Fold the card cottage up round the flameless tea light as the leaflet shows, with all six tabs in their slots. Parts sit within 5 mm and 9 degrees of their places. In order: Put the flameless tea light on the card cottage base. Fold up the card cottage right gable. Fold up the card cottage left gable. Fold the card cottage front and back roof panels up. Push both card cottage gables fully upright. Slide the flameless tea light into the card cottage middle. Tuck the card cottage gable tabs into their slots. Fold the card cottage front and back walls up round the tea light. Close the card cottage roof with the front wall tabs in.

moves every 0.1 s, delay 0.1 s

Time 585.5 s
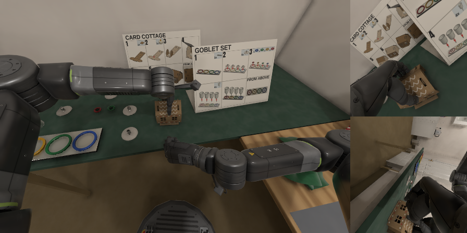C550 R495604302479550584404505473000t521544580i517548625m506543574r490540566l478539559e605573277 L490597344499600501507501400073t514497625i521409625m504408625r488410622l473408608e415536300 E503540

L510501483
L511501483m500504500
L511502482499500500500i500503500
L512502481499499500500i500503500
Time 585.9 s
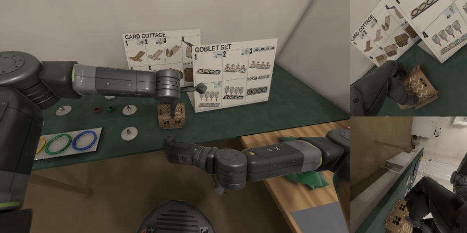C551 R495603302479550584404505473000t521544580i517548625m506543574r490540566l478539559e604572277 L493597339499600501508501400072t515497625i521410626m504410626r488410622l473408608e417536300 E503540

L511503482t500498499
L511503483
L509503485
L508503487499499500500
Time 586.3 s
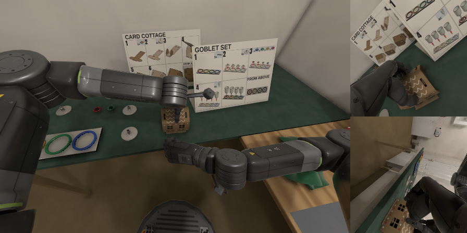C551 R495603302479550584404505473000t521544580i517548625m506543574r490540566l478539559e604572277 L497597333499600501509501400071t515497624i521410625m504410625r488410622l473408608e421536301 E503540

L506503490
L505503493t500498501e506498501
Lm501503500
hold
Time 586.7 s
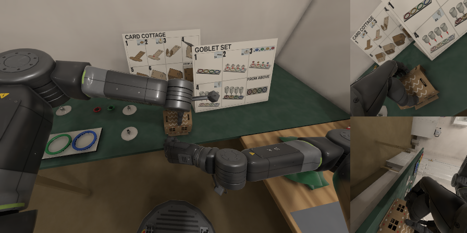C551 R495604302479550584404505473000t521544580i517548625m506543574r490540566l478539559e604572277 L500597330499600501510501401071t515497624i521410625m504410625r488410622l473408608e424535302 E503540

L501503497i501503500
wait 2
L500492497t500504500i500496500m501497500r500494500l500495498
L498481497t500511500i500489500m501489500r500489500l500491496
L492472500500503500500t500516498i500487500m500483500r500485500l500489495
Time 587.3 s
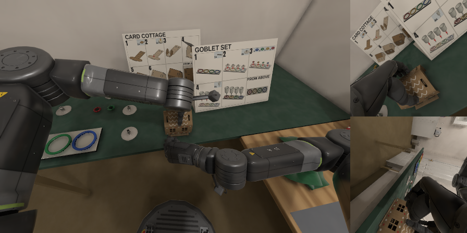C551 R495604302479550584404505473000t521544580i517548625m506543574r490540566l478539559e604572277 L500595330499600500510500401075t515498624i521408625m505409625r488406622l472406607e424534302 E503540

L484470502501507500500t500512498
L472473503502512500500t500505499i500494499m499494500l499495497
L463478503503514500500e451493480
L458485505503516500500e447499476
